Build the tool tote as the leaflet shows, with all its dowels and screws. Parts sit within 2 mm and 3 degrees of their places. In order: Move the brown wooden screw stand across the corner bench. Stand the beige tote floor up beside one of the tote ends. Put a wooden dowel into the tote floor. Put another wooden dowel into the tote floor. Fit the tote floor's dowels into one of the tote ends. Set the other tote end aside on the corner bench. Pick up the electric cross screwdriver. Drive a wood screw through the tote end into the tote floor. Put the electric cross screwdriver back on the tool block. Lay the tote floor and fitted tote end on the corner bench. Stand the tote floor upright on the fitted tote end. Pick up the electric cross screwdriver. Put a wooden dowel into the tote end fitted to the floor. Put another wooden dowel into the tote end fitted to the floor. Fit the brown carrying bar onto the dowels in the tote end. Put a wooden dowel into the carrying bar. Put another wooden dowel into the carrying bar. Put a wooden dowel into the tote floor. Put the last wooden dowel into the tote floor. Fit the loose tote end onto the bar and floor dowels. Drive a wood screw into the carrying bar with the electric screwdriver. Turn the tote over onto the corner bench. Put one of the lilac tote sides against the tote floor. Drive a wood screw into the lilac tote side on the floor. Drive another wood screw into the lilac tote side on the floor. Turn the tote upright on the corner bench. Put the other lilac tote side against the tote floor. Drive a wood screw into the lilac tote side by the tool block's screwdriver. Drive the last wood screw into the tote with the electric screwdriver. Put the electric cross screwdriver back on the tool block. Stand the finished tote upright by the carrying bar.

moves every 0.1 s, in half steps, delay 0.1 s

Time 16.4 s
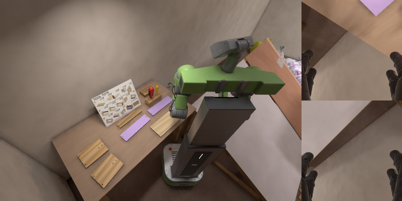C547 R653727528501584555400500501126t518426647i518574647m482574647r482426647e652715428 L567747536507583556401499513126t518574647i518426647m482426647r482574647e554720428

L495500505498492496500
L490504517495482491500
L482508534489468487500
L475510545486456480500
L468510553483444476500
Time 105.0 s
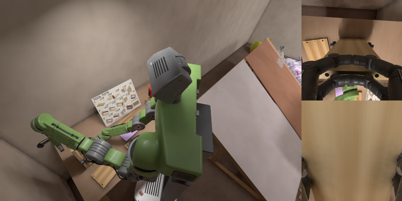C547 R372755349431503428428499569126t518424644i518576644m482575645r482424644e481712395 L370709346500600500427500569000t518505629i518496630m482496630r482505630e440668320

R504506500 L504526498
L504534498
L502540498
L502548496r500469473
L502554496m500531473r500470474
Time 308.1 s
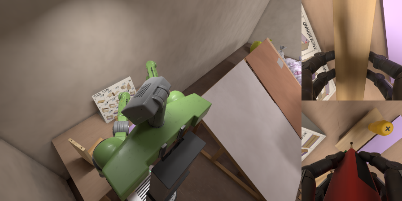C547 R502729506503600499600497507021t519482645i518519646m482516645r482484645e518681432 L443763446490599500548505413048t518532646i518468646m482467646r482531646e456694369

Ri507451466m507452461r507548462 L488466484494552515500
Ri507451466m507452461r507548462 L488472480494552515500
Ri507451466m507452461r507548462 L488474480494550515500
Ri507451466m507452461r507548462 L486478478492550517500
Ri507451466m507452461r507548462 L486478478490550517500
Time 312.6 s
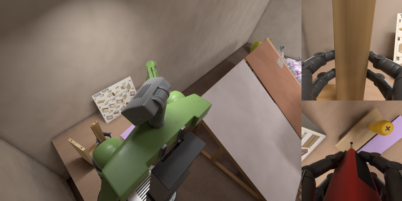C547 R502729506503600499600497507021t519482645i518519646m482516645r482484645e518681433 L408751382414500550550499586048t518531646i518468646m482467646r482531646e461723279

Ri507451466m507452461r507548462
Ri507451466m507452461r507548462
Ri507451466m507452461r507548462 L500500498
Ri507451466m507452461r507548462 L500502498
Ri507451466m507452461r507548462 L498504498500498500500
Ri508451466m507452461r507548462 L498504500
Ri508451466m507452461r507548462 L498504500
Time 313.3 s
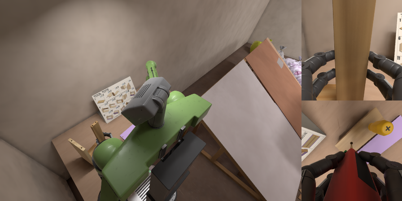C547 R502729506503600499600497507021t519482645i518519646m482516645r482484645e518681433 L408752382413500550550499587048t518531646i518468646m482467646r482531646e461724279

Ri508451466m507452461r507548462
Ri508451466m507452461r507548462
Ri508451466m507452461r507548462
Ri508451466m507452461r507548462
Ri508451466m507452461r507548462
Ri508451466m507452461r507548462 L500500496
Ri508451466m507452461r507548462 L500502496502498502500
Ri508451466m507452461r507548462 L500506496
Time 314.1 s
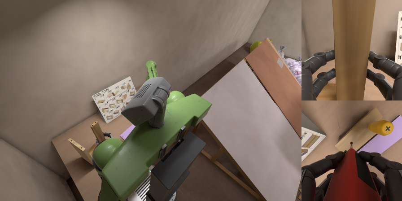C547 R502729506503600499600497507021t519482645i518519646m482516645r482484645e518681433 L407752383413500549549499587048t518531646i518468646m482467646r482531646e462724280

Ri508451466m507452461r507548462 L500508498500500500500
Ri508451466m507452461r507548462 L500510496
Ri508451466m507452461r507548462 L500510496
Ri508451466m507452461r507548462 L500512498
Ri508451466m507452461r507548462 L500516498
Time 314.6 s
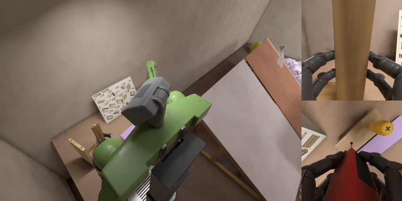C547 R502729506503600499600497507021t519482645i518519646m482516645r482484645e518681433 L407755383413499549549499587048t518531646i518468646m482467646r482531646e461725280

Ri508451466m507452461r507548462 L500518496
Ri508451466m507452461r507548462 L500522496
Ri508451466m507452461r507548462
Ri508451466m507452461r507548462 Lt500464485i500549476m500550476
Ri508451466m507452461r507548462
Ri508451466m507452461r507548462
R500494498i508451466m507452461r507548462 Lt500474491i500537486m500537486r500464486
R507486495500502500500i508451466m507452461r507548462 Lt500492498i500512498m500512498r500489498
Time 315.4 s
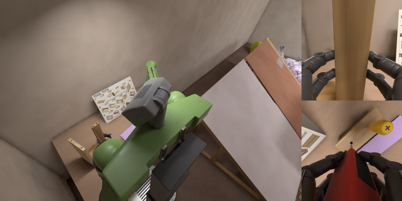C547 R502729506503600499600498507021t519482645i518519646m482516645r482484645e517681433 L408756383413498549549499587048t519531646i518467646m482467646r482531646e462726282

R519478490502506500500i508451466m507452461r507548462e511498489 Lt500501500i500500501m500500501r500500501
R543472481504510500500i508451466m507452461r507548462e523502477 L498518496t500502500i500499500m500499500r500501500
R562474471504512500500i508451466m507452461r507548462e530506467 L501512494t500502500i500499500m500499500r500502500
R568488466506512501500i508451466m507452461r507548462 L505502493t500502500i500499499m500499499r500502499
R562506465504512500500i508451466m507452461r507548462 L511500489t500506500i500495500m500495500r500507500
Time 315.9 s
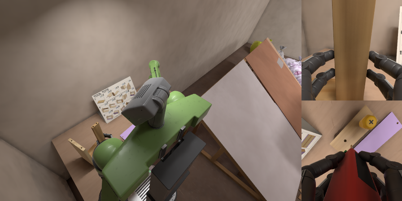C547 R510725503502600501600498500021t519482645i518519646m482516645r482484645e522681428 L407758383413500549549499587054t519534646i518464647m482464647r482533646e462726282

R541518475502508500500i508451466m507452461r507548462 L524498483t499512500i500490500m500490500r500512500
R522518486i508451466m507452461r507548462 L537496476t499510500m500491500
R507512493500502500500i508451466m507452461r507548462 L546488471
R502502496i508451466m507452461r507548462 L543476473500502500500m500498500
Ri508451466m507452461r507548462 L531462477r500501500
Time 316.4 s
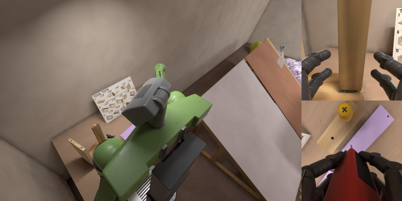C547 R520728498502600504600499494021t519482645i518519646m482516645r482484645e526686422 L415757378413500549549499587074t518545646i518455647m482455647r482545646e457725278

R500494496500500498500i508451466m507452461r507548462 L518454484500502500500t500500501
Ri508451466m507452461r507548462 L509460489
Ri508451466m507452461r507548462 L505474493502502502500
Ri508451466m507452461r507548462 L502488496
Ri508451466m507452461r507548462 L500496498
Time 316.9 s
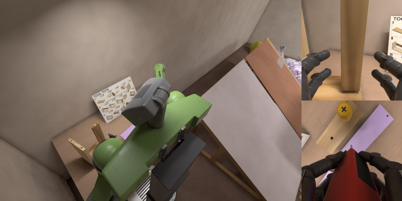C547 R520728498502600504600498494021t519482645i518519646m482516645r482484645e526686422 L420748375414500551551499586075t518546647i518455647m482454647r482546646e453721274

Ri508451466m507452461r507548462
Ri508451466m507452461r507548462
Ri508451466m507452461r507548462 B499499500
Ri508451466m507452461r507548462 B493494500
Ri508451466m507452461r507548462 B482485500
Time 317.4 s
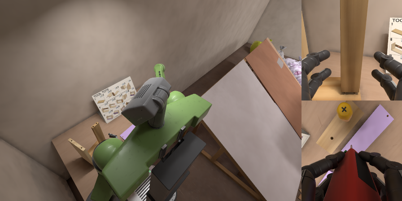C547 R520728498502600504600498494021t519482645i518519646m482516645r482484645e526686422 L420748375414499551551499586075t518546647i518455647m482454647r482546646e453721274

Ri508451466m507452461r507548462 L506498497500500500500 B470476500
Ri508451466m507452461r507548462 B461469500
Ri508451466m507452461r507548462 B454464500
Ri508451466m507452461r507548462 B452462500
Ri508451466m507452461r507548462 B455464500
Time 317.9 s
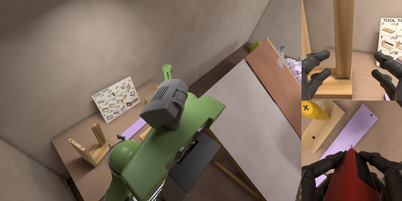C547 R540728496503600504600498494021t519482645i518519646m482516645r482484645e546686419 L440748373414500551551499586075t518546647i518455647m482454647r482546646e472721272

Ri508451466m507452461r507548462 B461469500
R490498499500500500500i508451466m507452461r507548462 B470476500
Ri508451466m507452461r507548462 B482485500
Ri508451466m507452461r507548462 L490502497
Ri508451466m507452461r507548462
